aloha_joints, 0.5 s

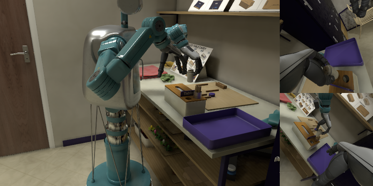R joints 23 73 24 135 102 -94 7, 338 -315 1123, 0 -1 -100, 77 64 -1, 96, tips 15 -12 123, 21 106 124, 4 106 125. L joints 104 6 -85 106 62 -86 77, 433 -89 1068, 0 1 -100, -92 40 1, 33, tips 15 -22 124, 22 -69 125, 4 -70 125. Torso joints 304. Base. Camera 359 -1257 1375, -15 93 -34, 99 16 0
[1.819, 0.104, -1.479, 1.846, 1.089, -1.496, 1.340, 0.34, 0.015, -0.022, 0.124, 0.022, -0.069, 0.125, 0.004, -0.070, 0.125, 0.395, 1.267, 0.422, 2.349, 1.772, -1.635, 0.126, 1.00, 0.015, -0.012, 0.123, 0.021, 0.106, 0.124, 0.004, 0.106, 0.125, 0.304, 0.000, 0.000, 0.000]

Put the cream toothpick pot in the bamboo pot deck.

[1.789, 0.088, -1.501, 1.845, 1.050, -1.479, 1.361, 0.19, 0.017, -0.038, 0.121, 0.021, -0.058, 0.122, 0.004, -0.066, 0.124, 0.394, 1.265, 0.424, 2.349, 1.772, -1.636, 0.126, 1.00, 0.015, -0.012, 0.123, 0.021, 0.106, 0.124, 0.004, 0.106, 0.125, 0.304, 0.000, 0.000, 0.000]
